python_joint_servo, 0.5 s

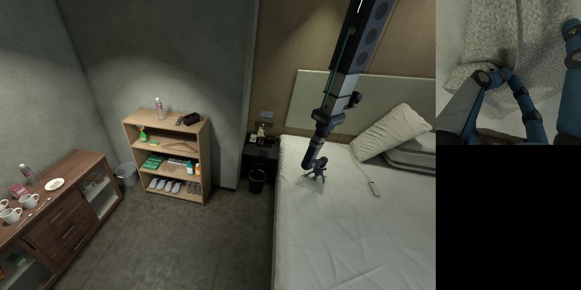R joints -7 -15 101 -4 -93 145, 176 25 26, -11 -2 -99, -69 -72 9, 0, tips 0 -5 147, 90 0 145, 0 9 147, -90 0 145. Torso joints 395. Base. Camera -1277 -935 1529, 29 75 -60, 93 -37 0
arm.servo_j([-0.117, -0.269, 1.771, -0.070, -1.618, 2.530])
arm.gripper.move(0.000)
arm.move_thumb(0.000, -0.005, 0.147)
arm.move_index(0.090, 0.000, 0.145)
arm.move_middle(0.000, 0.009, 0.147)
arm.move_ring(-0.090, 0.000, 0.145)
torso.move(0.395)
base.move(0.000, 0.000, 0.000)

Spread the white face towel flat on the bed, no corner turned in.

arm.servo_j([-0.101, -0.233, 1.725, 0.011, -1.652, 2.432])
arm.move_thumb(0.000, 0.023, 0.126)
arm.move_index(0.091, 0.000, 0.145)
arm.move_middle(0.000, -0.031, 0.114)
